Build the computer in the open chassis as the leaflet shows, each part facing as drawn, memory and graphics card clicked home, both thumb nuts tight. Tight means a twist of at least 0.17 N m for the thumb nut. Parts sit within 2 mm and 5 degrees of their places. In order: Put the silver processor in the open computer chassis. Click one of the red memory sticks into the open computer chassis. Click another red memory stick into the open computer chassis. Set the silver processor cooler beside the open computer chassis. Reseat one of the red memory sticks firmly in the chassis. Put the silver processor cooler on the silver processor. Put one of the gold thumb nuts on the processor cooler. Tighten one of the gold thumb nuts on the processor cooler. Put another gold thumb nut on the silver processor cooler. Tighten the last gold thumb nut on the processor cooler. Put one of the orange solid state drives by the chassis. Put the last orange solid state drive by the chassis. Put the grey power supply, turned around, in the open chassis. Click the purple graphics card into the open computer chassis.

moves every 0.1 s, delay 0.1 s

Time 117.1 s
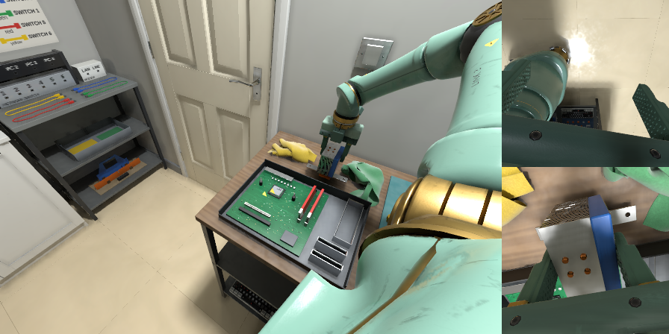C542 R568612390501600500584499446056e585512335 L376586172499600500432499573110e425505125 E457543

hold
hold
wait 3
R499498500
hold
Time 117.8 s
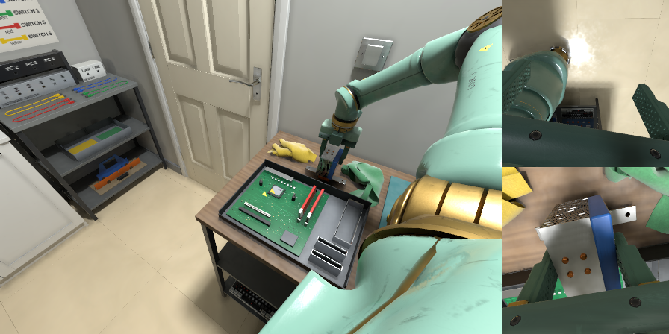C542 R568614390501600500584500446056e586514335 L376586172499600500432499573110e425505125 E457543

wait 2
R500500499
R500501499
R500501499
R500501499
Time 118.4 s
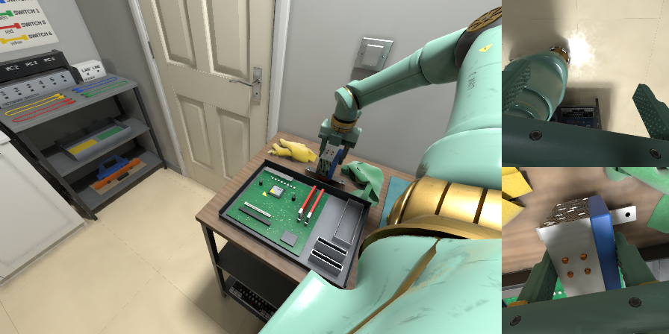C542 R568614390501600500584500446056e585514336 L376586172499600500432499573110e425505125 E457543

R500502499
R500502500
hold
hold
